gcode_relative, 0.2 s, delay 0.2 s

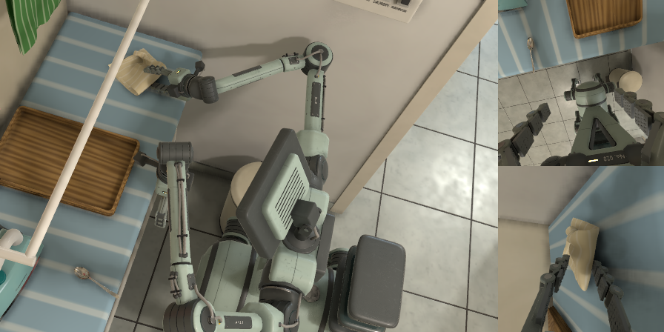R 587 -438 891, 75 -33 -58, -50 29 -82, 47. L 407 30 1081, 0 0 -100, 0 -100 0, 116. Camera 305 618 2393, -4 -49 -87, -96 -23 18

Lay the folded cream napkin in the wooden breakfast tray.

T1 G91 G1 X0.0 Y0.0 Z0.0 A0.0 B0.0 C0.0 S0.0
